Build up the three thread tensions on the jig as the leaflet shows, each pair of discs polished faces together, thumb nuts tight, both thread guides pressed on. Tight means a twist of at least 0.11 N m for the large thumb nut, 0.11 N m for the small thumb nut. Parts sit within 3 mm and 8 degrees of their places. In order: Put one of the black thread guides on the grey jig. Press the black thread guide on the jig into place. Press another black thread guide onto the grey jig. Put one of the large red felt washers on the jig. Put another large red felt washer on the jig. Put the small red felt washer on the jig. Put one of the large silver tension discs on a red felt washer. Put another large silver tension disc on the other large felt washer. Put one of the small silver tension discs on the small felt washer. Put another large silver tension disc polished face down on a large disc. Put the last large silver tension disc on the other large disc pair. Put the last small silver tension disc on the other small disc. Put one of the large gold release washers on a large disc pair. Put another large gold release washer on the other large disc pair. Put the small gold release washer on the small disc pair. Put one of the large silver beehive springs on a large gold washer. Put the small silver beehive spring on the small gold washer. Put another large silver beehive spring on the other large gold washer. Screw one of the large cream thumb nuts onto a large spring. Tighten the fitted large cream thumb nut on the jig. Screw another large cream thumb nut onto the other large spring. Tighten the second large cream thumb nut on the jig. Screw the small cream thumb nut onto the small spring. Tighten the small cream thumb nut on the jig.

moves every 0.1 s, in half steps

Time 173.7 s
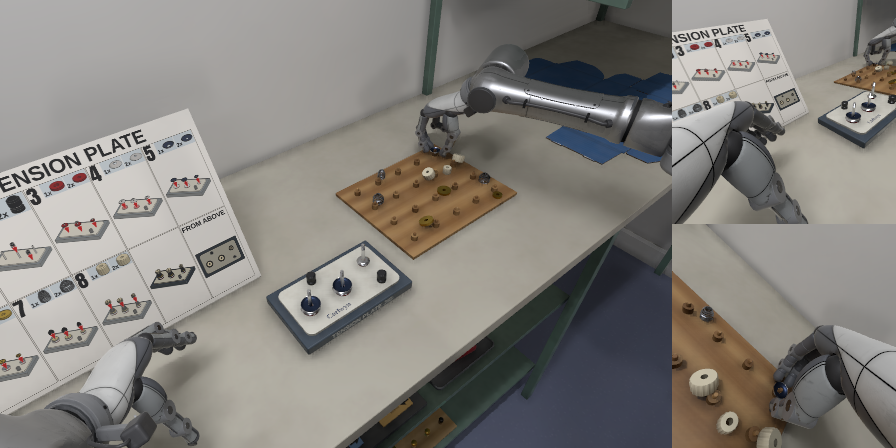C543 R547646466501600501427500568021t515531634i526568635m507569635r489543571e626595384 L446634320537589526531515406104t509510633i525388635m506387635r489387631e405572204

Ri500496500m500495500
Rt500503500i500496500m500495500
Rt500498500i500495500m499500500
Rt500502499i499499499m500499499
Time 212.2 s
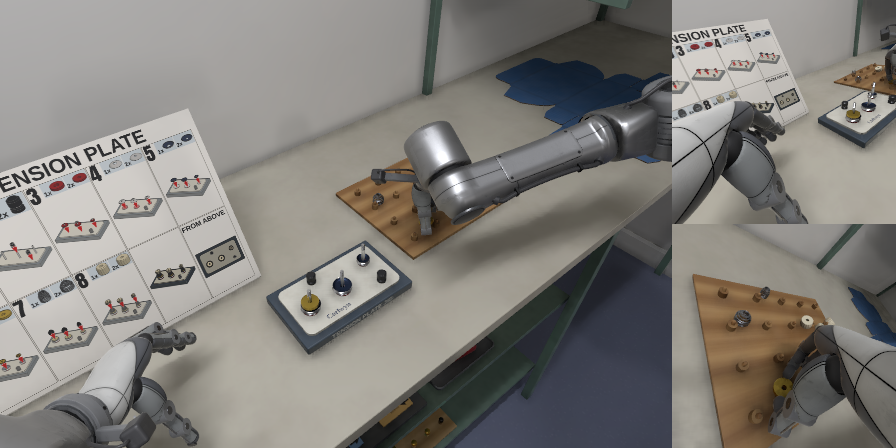C543 R534650409507599489522509597014t516529622i518572624m507547580r489543571e615586390 L446634320537589526531515406104t509510633i525388635m506387635r489387631e405572204

Rt500499500i500499500
Rt500502500i500497499m500500499r500500499
Rt500504499i501496498m500500496r500500497
Rt500505499
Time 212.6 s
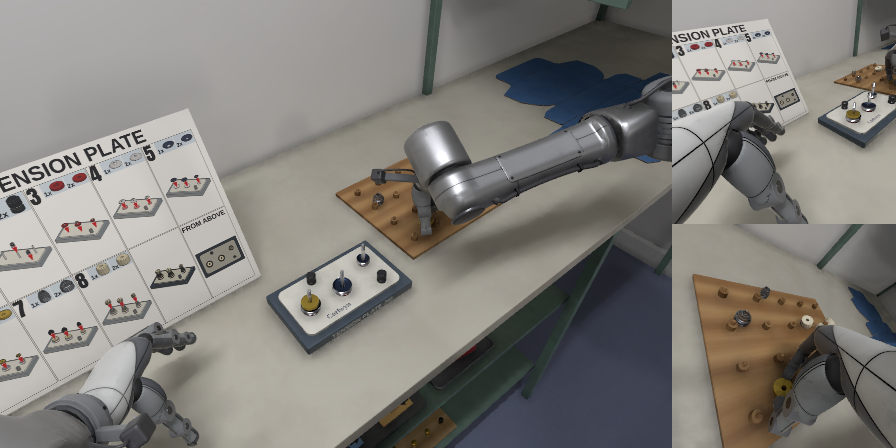C543 R534650409507599489522509597013t516530622i518570623m507547578r489543569e615586390 L446634320537589526531515406104t509510633i525388635m506387635r489387631e405572204

Rt500506499i501495499m500500496r500500497
Rt500505499m500500497r500500497
Rt500505499m500500497r500500497
Rt500505499m500500497r500500497
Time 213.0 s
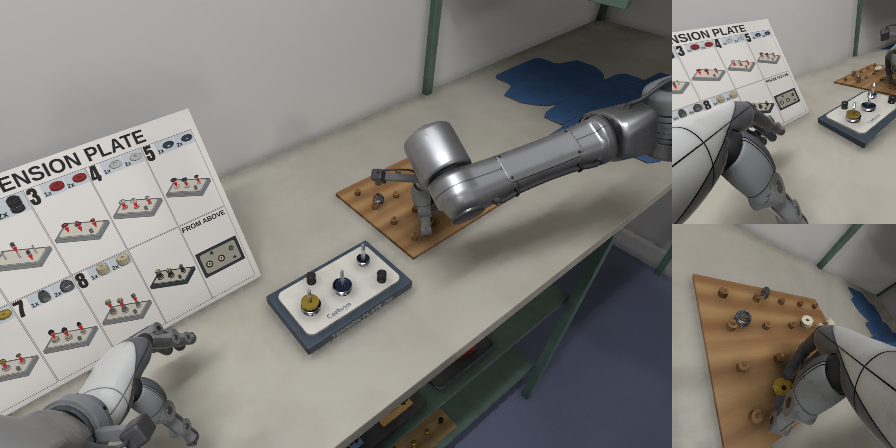C543 R534650409507599489522509597012t516530622i518570624m507547574r490543566e615586390 L446634320537589526531515406104t509510633i525388635m506387635r489387631e405572204

R500492498t500505499m500500497r500501497
R500480500
R496460501t500504499m500501498r500501498
R494442501
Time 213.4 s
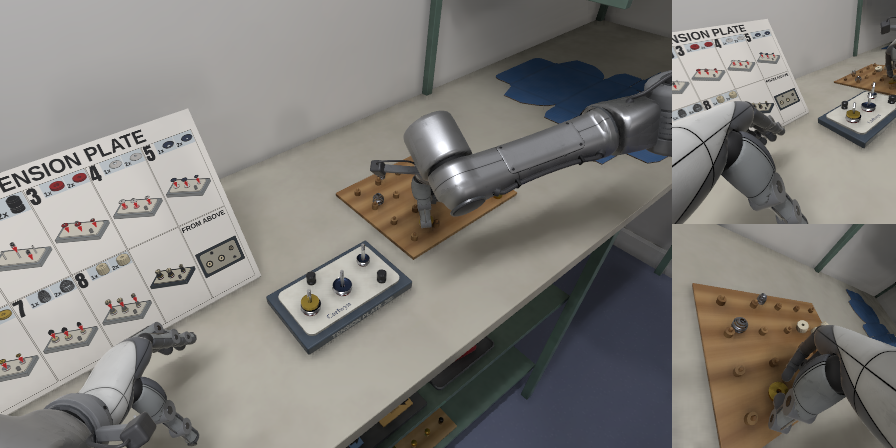C543 R533644409506599489522509597007t517534621i519567623m507547571r489544563e614584390 L446634320537589526531515406104t509510633i525388635m506387635r489387631e405572204

R492432500t500504499i500496498m500501498r500501499
R491430502t500504499i500497499
R488434497t500501501i500499501m500499510r500499509e482460508
R484440490500498500500t500502501i500498502e482450508
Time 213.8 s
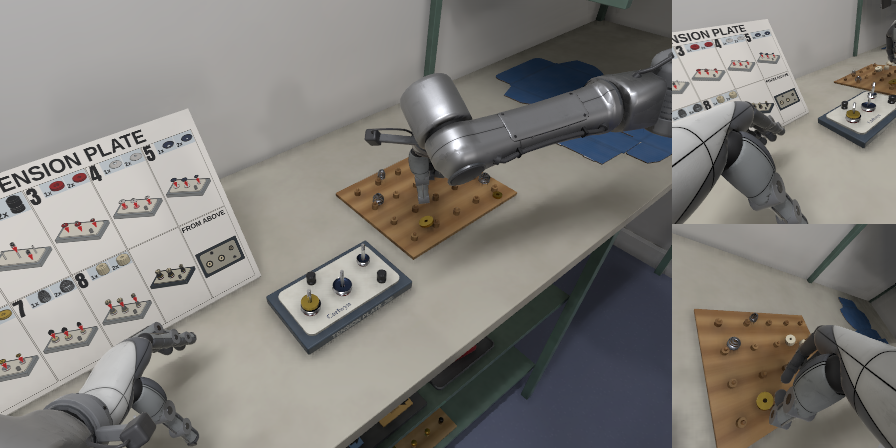C543 R531631409506599489522509597003t517536621i519564623m507547575r490544567e613578391 L446634320537589526531515406104t509510633i525388635m506387635r489387631e405572204

R481452485500490502500t500502502i500498502
R482472481499480506500t500504501i500496501
R482488479498472510500t501505500i501495500e511490498
R481496477498470510500t501506500i501494500
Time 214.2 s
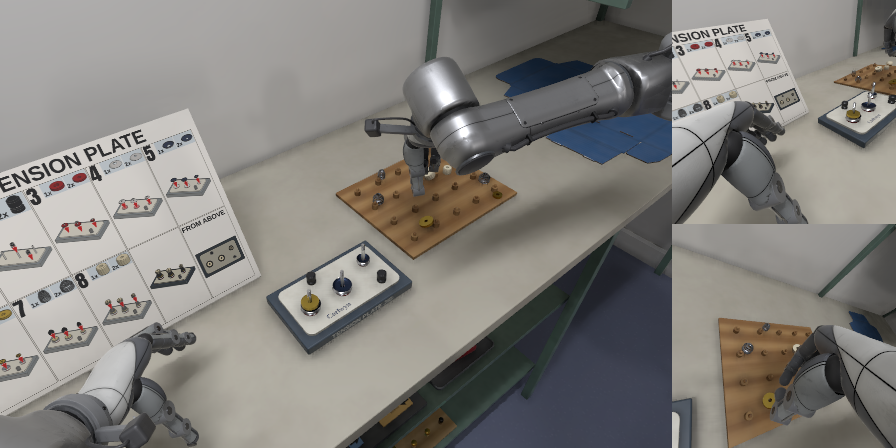C543 R526626405504599489507510599000t518541623i519560624m507547580r489544571e613572391 L446634320538589526531515406104t509510633i525388635m506387635r489387631e405572204

R478498472498470510500t501506500i501494500
R477498468498470510500t500501499i500498499
R479498468497470512500t501505498i501495497m500500499r500500499e511516496
R479498468497470512500t501506497i501493496m500500496r500500497
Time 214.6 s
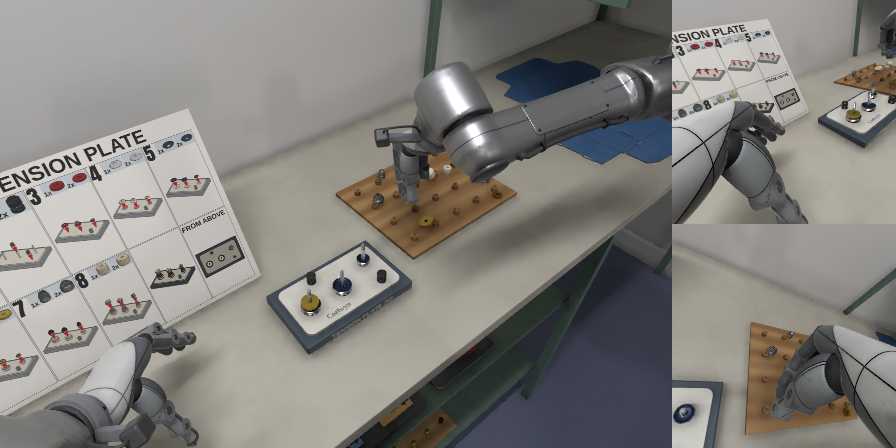C543 R521626399499599488485512598000t519544622i520557624m507547579r489544571e615573391 L445634320537589526531515406104t509510633i525388635m506387635r489387631e405572204

R479498468498470510500t501507498
R477496468498470510500t501506499m500500496r500500497
R475498465497470512500m500500497r500500497
R475500465497470512500m500500497r500500497
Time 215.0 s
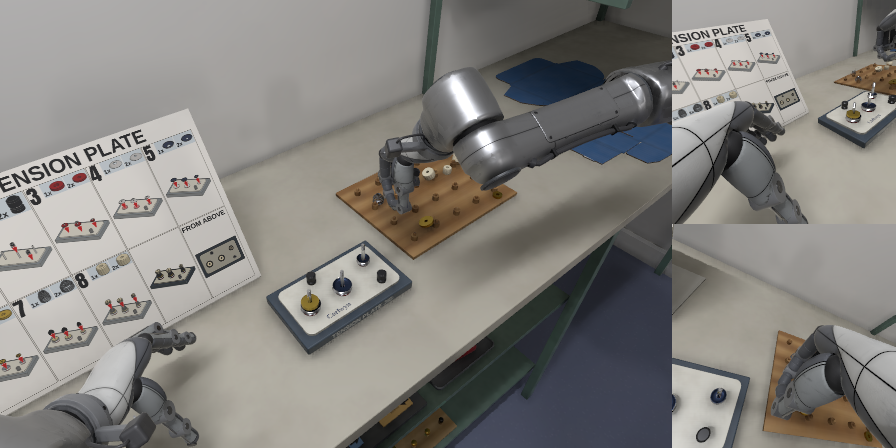C543 R516626393495599486463511592000t519545623i520556624m507547574r490544567e617574390 L445634320537589526531515406104t509510633i525388635m506387635r489387631e405572204

R475500467498470510500m500500497r500500497
R472500469498470510500m500500497r500500497
R473500467497472512500m500500497r500501497
R475500465497472512500m500501498
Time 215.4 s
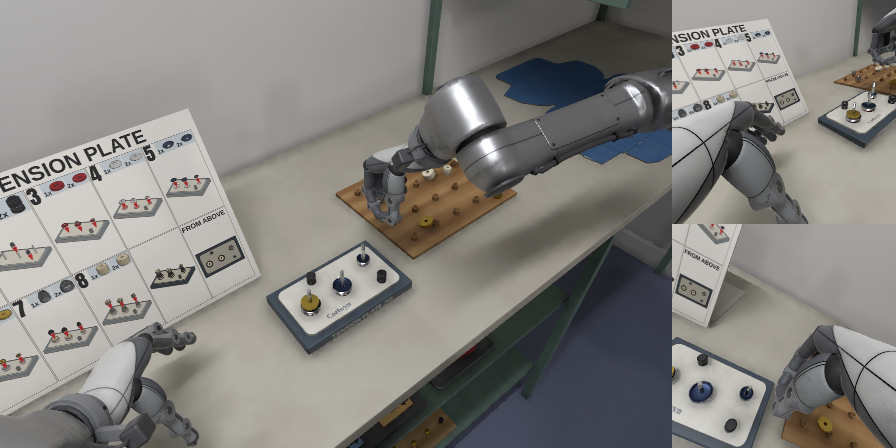C543 R510626386492598484444509582000t519545623i520556624m507547571r489544563e618576390 L445634320537589526531515406104t509510633i525388635m506387635r489387631e405572204

R475498465498470510500m500501498r500501499
R475496467498470510500m500501499r499501499
R474496469498470510500
R476498470497470512500
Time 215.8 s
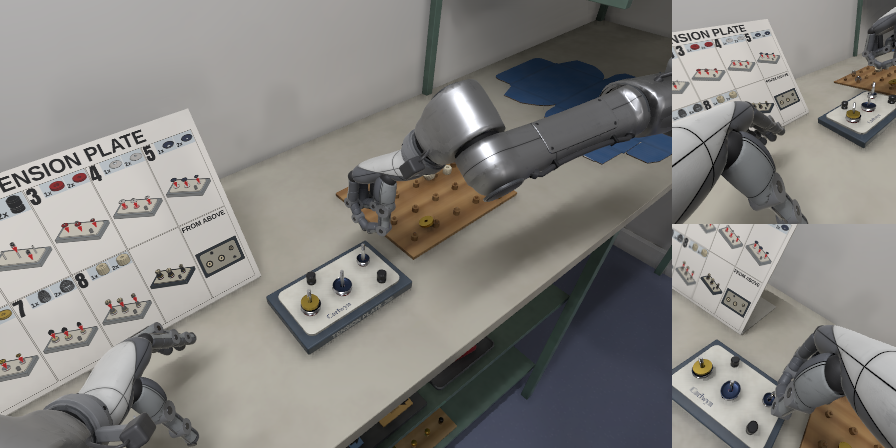C543 R504625379490598480427506568000t519545623i520556624m507548569r489546562e617578390 L445634320537589526531515406104t509510633i525388635m506387635r489387631e405572204

R476500470497470512500
R478500470495470511500e494502501
R478500472496470509500
R479498475498472510500
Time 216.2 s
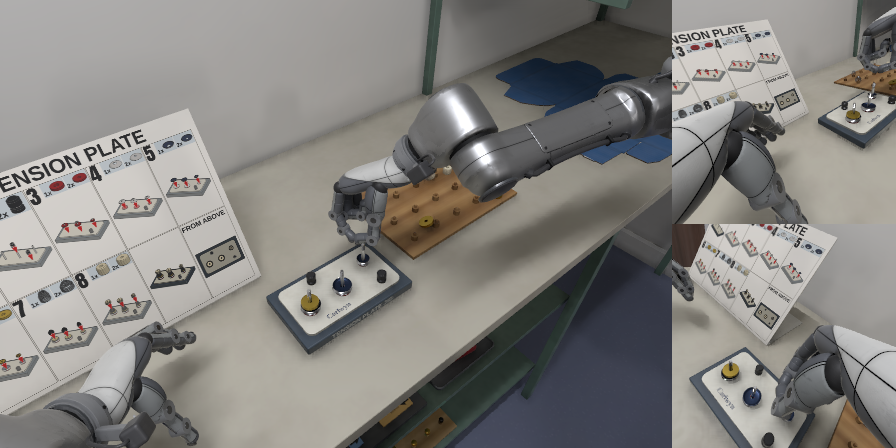C543 R499625374488596476415502552000t519545623i520556624m507548569r489546562e616579390 L446634320537589526531515406104t509510633i525388635m506387635r489387631e405571204

R481500477498472510500
R484500480497470512500
R486504480498476510500
R485512476499486506500
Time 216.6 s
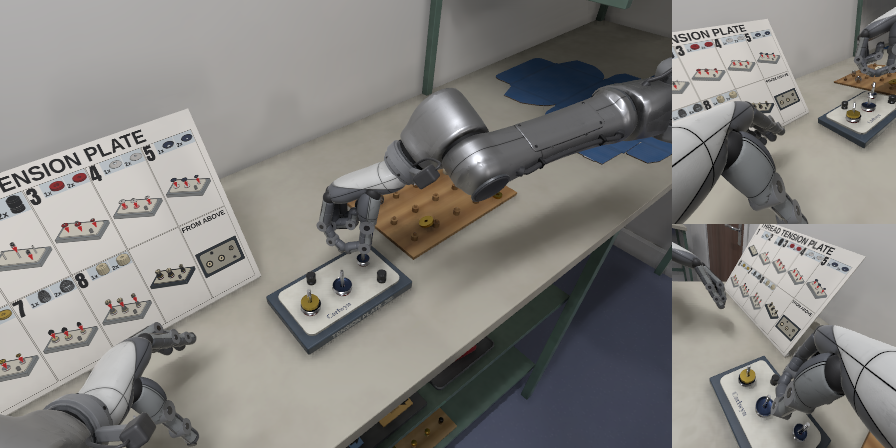C543 R495626369486595472406496534000t519545623i520556624m507548569r489546562e615580390 L446634320537589526531515406104t509510633i525388635m506387635r489387631e405572204

R487518478500494502500
R493522488
R499520496
R503516497
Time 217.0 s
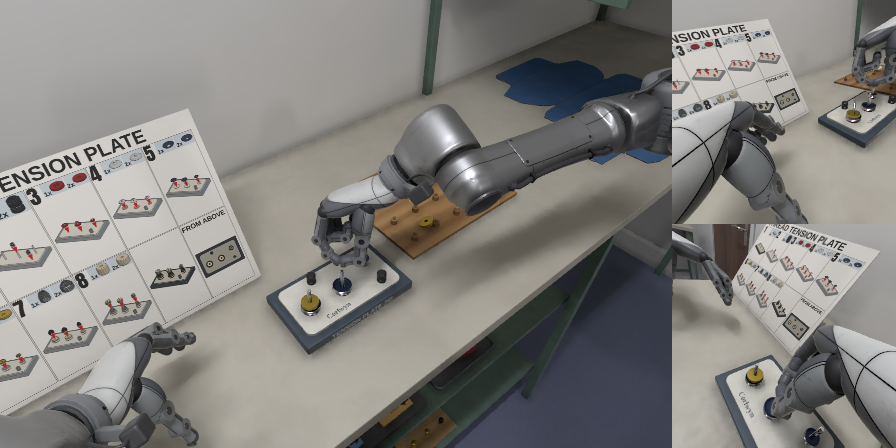C543 R493631367486595472405496532000t519545623i520556624m507548569r489546562e613584390 L445634320537589526531515406104t509510633i525388635m506387635r489387631e405572204

R503512497
R502510499
R500510500
R500510498
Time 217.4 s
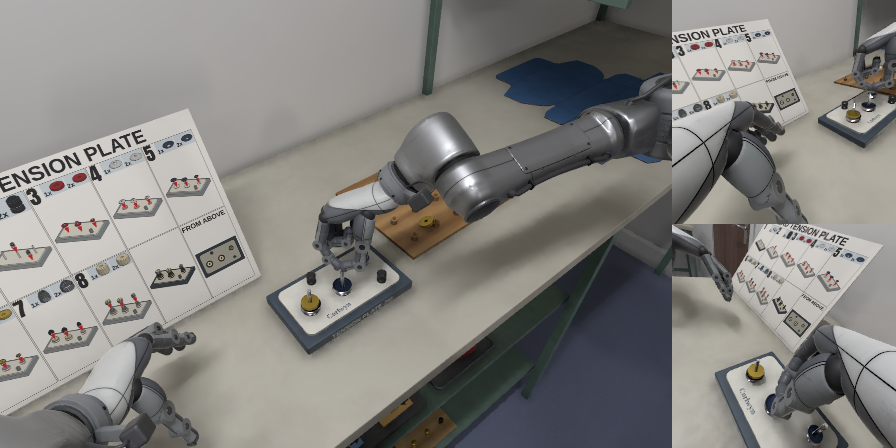C543 R493633367486595472405496532000t519545623i520556624m507548569r489546562e613586390 L445634320537589526531515406104t509510633i525388635m506387635r489387631e405572204

R500506498
hold
hold
hold
R501482496t500503498i500497498m500500501r500500501
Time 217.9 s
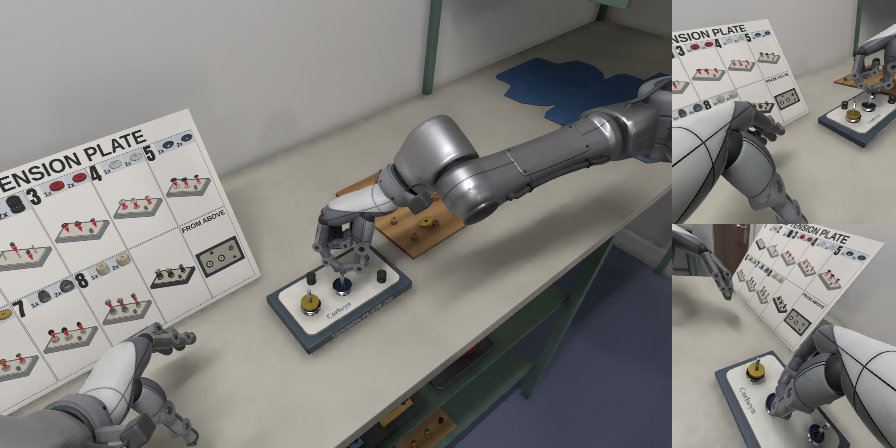C543 R493634367486595472405496532000t519545623i520556624m507548569r489546562e613587390 L445634320537589526531515406104t509510633i525388635m506387635r489387631e405572204

R502464499t499494499i499506499m500498504r501499504
R512458511500506498500t497483500i498517500m500499504r501499506
R519466523501512496500t497481500i498519500m500499508r500499506
R523480526501520494500r500499506
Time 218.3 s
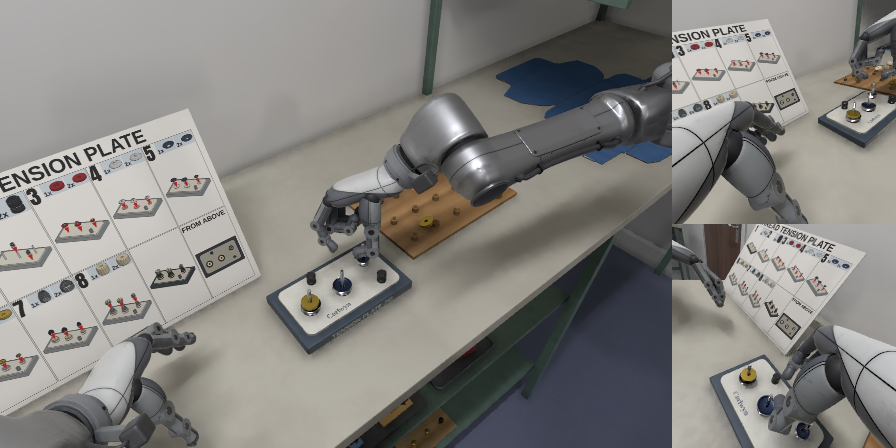C543 R496627370486595473407497538015t516529622i518573624m507547576r489544568e615582390 L445634320538589526531515406104t509510633i525388635m506387635r489387631e405572204

R520492521502526492500i499506500m500500506
R524496522502530490500
R527498525502530490500
R529498525502530490500
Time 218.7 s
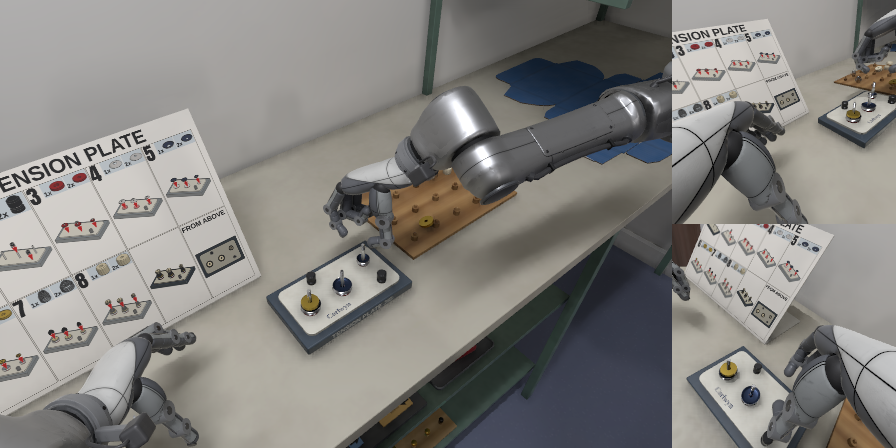C543 R501626375487596477417502556020t515525622i517576624m507547580r489544571e617580390 L445634320538589526531515406104t509510633i525388635m506387635r489387631e405572204

R531500526503530488500
R530500528503530488500e502486500
R530500530503530488500
R530496530502532490500
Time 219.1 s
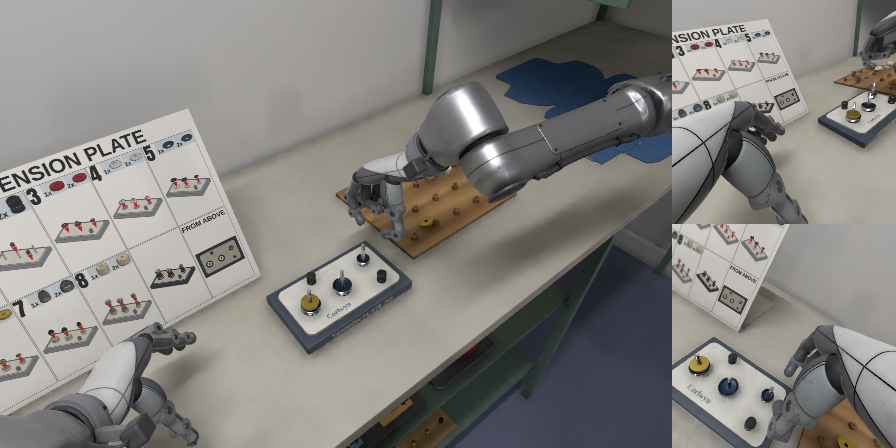C543 R507627382490598480432508573020t515525622i517576624m507547580r489544571e619578389 L445634320537589526531515406104t509510633i525388635m506387635r489387631e405572204

R532496530502532490500
R531496532504530491500
R530500532505530489500
R528500531503530488500
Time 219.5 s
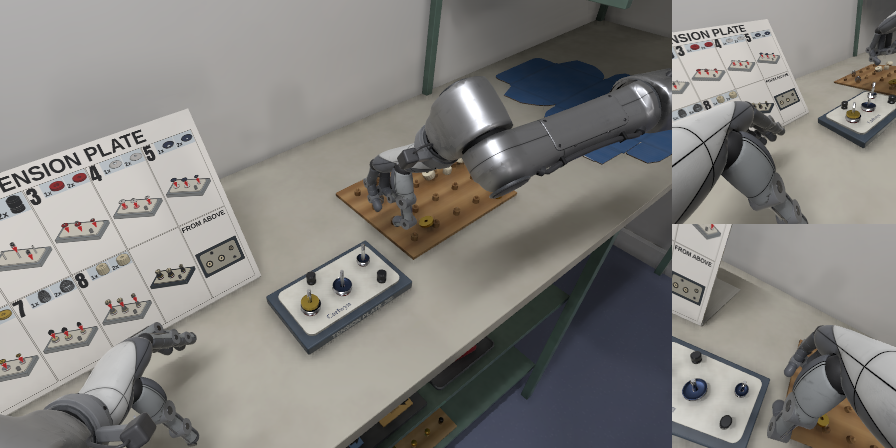C543 R513626389492598484451510587020t515525622i517576624m507547580r489544571e620576389 L446634320537589526531515406104t509510633i525388635m506387635r489387631e405572204

R528500531503530488500
R528500531502530490500
R528500531502530490500
R528498531503530488500
